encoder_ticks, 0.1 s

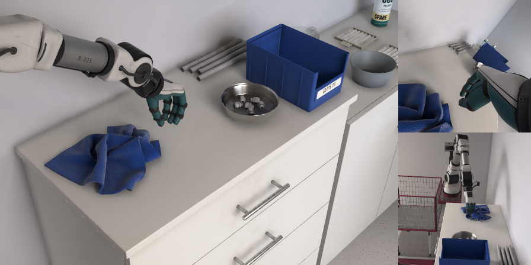R joints 62 22 -17 103 14 19 -9, 443 -717 1034, 0 0 -100, 20 -98 0, 5, tips 15 37 124, 21 57 125, 4 57 125, -13 57 122. Camera -342 -94 1783, 57 -54 -62, -69 -73 0
2755,2297,1857,3219,2209,2268,1947,5,15,37,124,21,57,125,4,57,125,-13,57,122

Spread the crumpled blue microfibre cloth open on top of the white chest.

2659,2306,1769,3288,2182,2204,2056,5,15,37,124,21,58,125,4,57,126,-13,57,122
